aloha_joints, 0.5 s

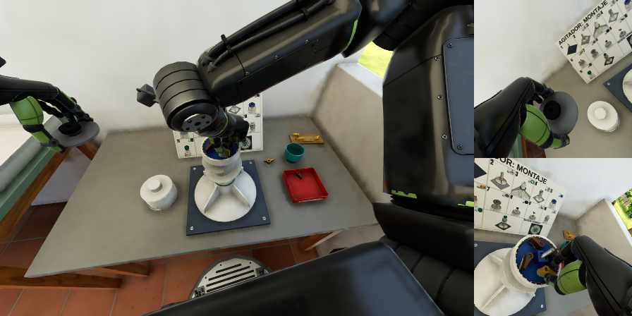R joints 130 15 -106 119 96 -96 136, 378 -59 283, 0 0 -100, 77 -64 0, 0, tips 15 36 124, 17 55 126, 7 45 64, -10 43 56, -22 42 51. L joints 119 67 -87 117 89 -83 42, 435 258 360, 0 -1 -100, -98 17 0, 80, tips 15 -2 124, 21 -99 126, 4 -97 125, -12 -94 121, -28 -95 107. Torso joints 330. Camera 96 -18 583, 62 -16 -76, -25 -97 0
[2.078, 1.168, -1.519, 2.049, 1.562, -1.450, 0.740, 0.83, 0.015, -0.002, 0.124, 0.021, -0.099, 0.126, 0.004, -0.097, 0.125, -0.012, -0.094, 0.121, -0.028, -0.095, 0.107, 2.264, 0.267, -1.852, 2.085, 1.682, -1.669, 2.366, 0.00, 0.015, 0.036, 0.124, 0.017, 0.055, 0.126, 0.007, 0.045, 0.064, -0.010, 0.043, 0.056, -0.022, 0.042, 0.051, 0.330]

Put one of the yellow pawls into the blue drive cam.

[2.078, 1.168, -1.519, 2.049, 1.562, -1.450, 0.740, 0.68, 0.016, -0.025, 0.123, 0.020, -0.094, 0.127, 0.005, -0.086, 0.125, -0.012, -0.093, 0.122, -0.028, -0.096, 0.107, 2.249, 0.261, -1.862, 2.092, 1.666, -1.661, 2.381, 0.00, 0.016, 0.048, 0.120, 0.018, 0.043, 0.121, 0.007, 0.045, 0.063, -0.010, 0.043, 0.056, -0.022, 0.042, 0.052, 0.330]
